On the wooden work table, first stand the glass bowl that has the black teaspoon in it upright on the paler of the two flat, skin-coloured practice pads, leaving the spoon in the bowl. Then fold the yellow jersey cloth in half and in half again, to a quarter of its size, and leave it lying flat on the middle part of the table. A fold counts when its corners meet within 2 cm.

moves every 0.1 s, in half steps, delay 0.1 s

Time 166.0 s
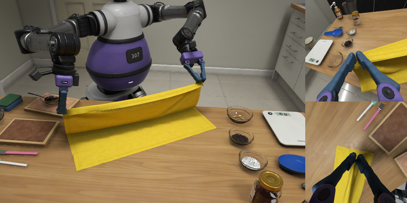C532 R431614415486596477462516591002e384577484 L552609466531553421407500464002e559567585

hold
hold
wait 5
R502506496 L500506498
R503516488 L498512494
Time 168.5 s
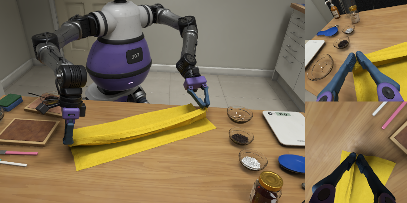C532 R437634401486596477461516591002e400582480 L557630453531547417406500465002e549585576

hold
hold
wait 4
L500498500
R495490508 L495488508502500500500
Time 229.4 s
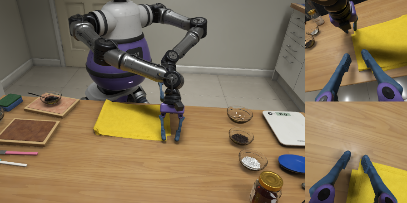C532 R522649425496585447400499506030e455591493 L521637475495550413400500506030e565589589

R517506513
R515506517
R513504519
R513504519
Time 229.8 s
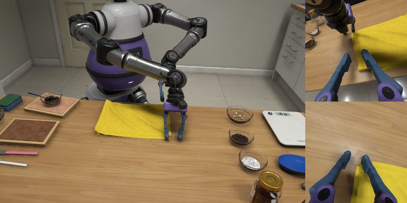C532 R525649429496585447400499506030e457591494 L521637475495550413400500506030e565589589

R511504517
R507504515
R503504508
hold
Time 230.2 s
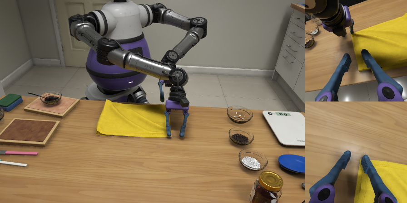C532 R527649431496585447400499506030e457591495 L521637475495550413400500506030e565589589

hold
R500500502 L500510498502500498500
R502496504 L500522496504500498500
R501496510 L500530494506500500500
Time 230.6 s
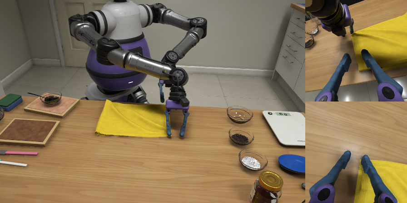C532 R527649432496585447400499506030e457591494 L521639475495551414400501506030e565590588

R501498514e488488495 L502532494506500500500
R499500514 L502528496506500500500
R501502510 L500522498
R500506504 L500516500
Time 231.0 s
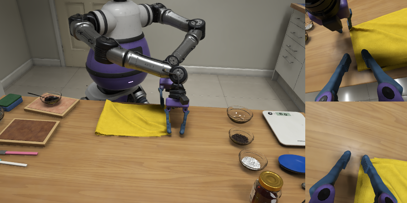C532 R527648435496585447400500506030e456589493 L521645474495554416400500506030e562591587

R500508502 L502514500
L500510500
L500508500
hold
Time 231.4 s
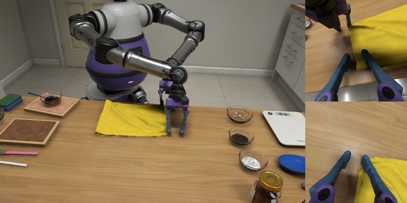C532 R527649435496585447400499506030e456590493 L521648474494554416400500507030e562594587

hold
L500502498
hold
R500504496 L500502500
R501504490
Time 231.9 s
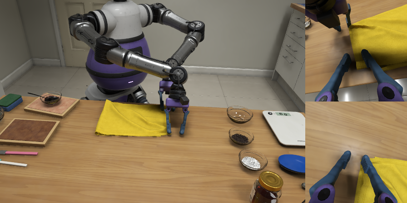C532 R527649435496585447400499506030e456590493 L521648474494554416400500506030e562594587

R499504484
R500504480
R499504482
R499504488
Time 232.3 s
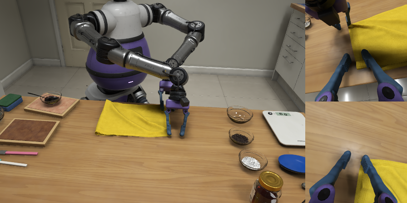C532 R527649432496585447400499506030e458590495 L521648474495554416400500506030e562594587

R501500492
R502492496
R504478500
R506464506502500498500
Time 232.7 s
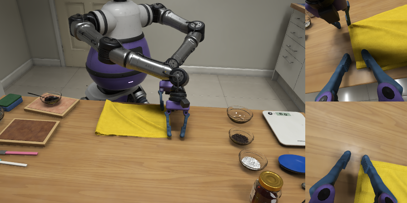C532 R527648430496585448400499506030e459589495 L521648474494554416400500506030e562594587

R504468520508500499500 L500502500500500498500
R503486538516500499500
R500500548522500500500
R498508548522500500500
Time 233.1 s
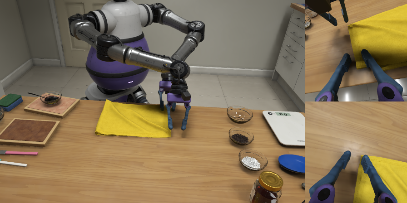C532 R528643436497589455400500506030e457587494 L521648474495554416400500506030e562594587

R499516538516500499500
R496524520510500499500
R496528506
R496524502
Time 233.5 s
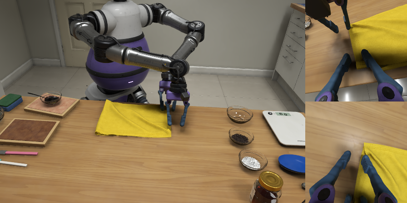C532 R528646443498593464400500506030e455588493 L521648474495554416400500506030e562594587

R498518500
R500512498
hold
R500506500
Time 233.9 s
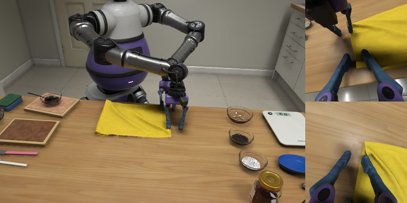C532 R527649443498594465400500506030e455590493 L521648474495554416400500506030e562594587

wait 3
L500504500
L502504506
L503504514
L502504520e515494513
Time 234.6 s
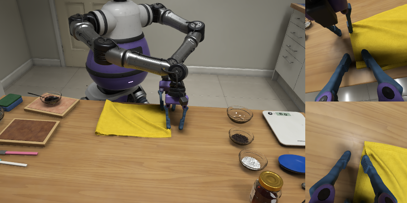C532 R527649443498593465400500506030e455590493 L521648474495554416400500506030e562594587

L500502524
L502504524
L502504522
L503502518
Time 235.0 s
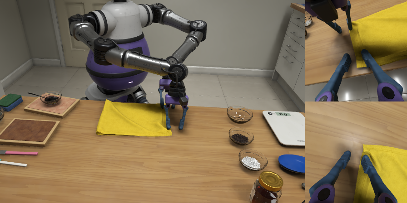C532 R527649443497594465400500506030e455590493 L522648480495554416400500506030e566594591

L501504514
hold
hold
hold
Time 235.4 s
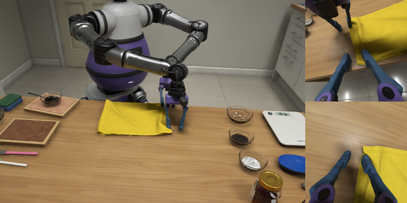C532 R527649443497594465400500506030e455590493 L522648482495554416400500506030e567595592

hold
R504496498
R506486498
R506470494498500500500
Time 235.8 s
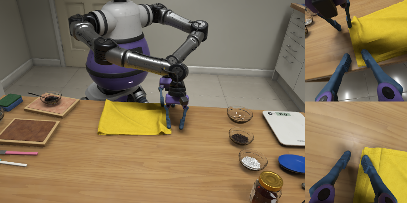C532 R528649443497594465400499506030e455590493 L522648482495554416400500506030e567595592

R503462488496500500500e506474500
R492468477490500501500
R482476469486500501500
R480486470488500501500
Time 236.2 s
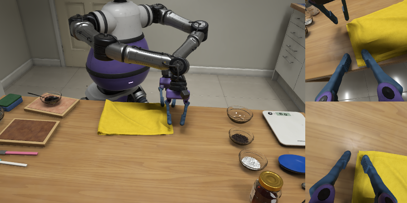C532 R527642440497591460400499506030e455586493 L522648482495554416400500506030e567595592

R486492479492500499500
R495496490496500500500
R498500496
hold
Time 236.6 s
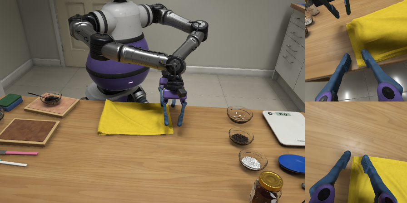C532 R525640436497589455400500506030e452585491 L522648482495554416400500506030e567595592

R500502500
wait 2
R500500502504510494500 L500496502502502500500
R500500506509520489500 L500488502504504498500
R499502510513530483500 L500476500504508498500
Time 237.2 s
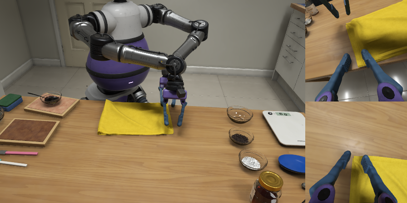C532 R524640436498591458401504513030e452585491 L522647482494555417400500508030e568592592

R497502512518540477500 L498472498506512498500
R497500512520544474500 L496476498510520497500
R497500510518542475500 L492482497512526495500e479412482
R499502510516536477500 L494488496510524495500e470414480
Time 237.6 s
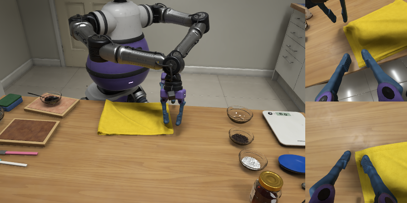C532 R524640439503595470410516541030e450586490 L521642482485560422402502519030e567583591

R501502510516532481500 L496494496510522495500e469438482
R499502510515532483500 L496498496510520497500
R499500512517534483500 L496496494510522497500
R497502512521538486500 L492500495512524495500
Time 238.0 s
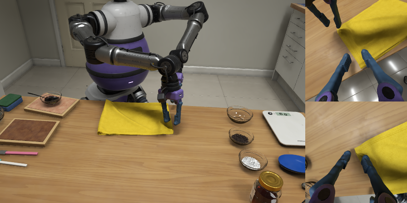C532 R524640441510597480427521565030e447587488 L520641481475567430407503536030e562570587

R499506510523542488500 L492504497514528495500
R499506512525544486500 L492506495514530495500
R499506514527544486500 L492512495512528495500
R497508512525544486500 L494518498510522497500
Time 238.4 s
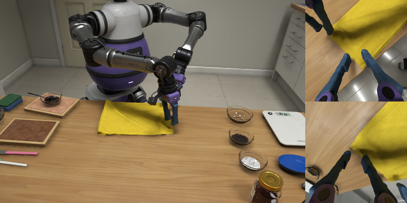C532 R523641444518598496459511590030e445590487 L519642479463575445418501557030e561583585

R499516512523540488500e485512493 L496524500506512498500
R499526510521536490500e484514495 L498526500
R500530506513522493500 L500520500
R500532502 L500516500
